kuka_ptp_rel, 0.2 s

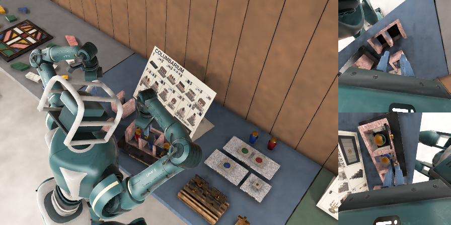R joints 136 18 -101 111 -47 81 -31, 302 -9 184, 0 0 -100, -90 -43 0, 5. L joints 170 78 -119 132 -44 115 32, 216 304 221, 0 0 -100, 49 87 0, 31. Torso joints 256. Base. Camera -144 -752 1308, 39 53 -75, 83 -56 4

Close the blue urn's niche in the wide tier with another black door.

R: PTP_REL {A1 -0.17, A2 -0.08, A3 -0.12, A4 0.12, A5 -0.21, A6 -0.23, A7 0.08}
R: GRIP(0.2)
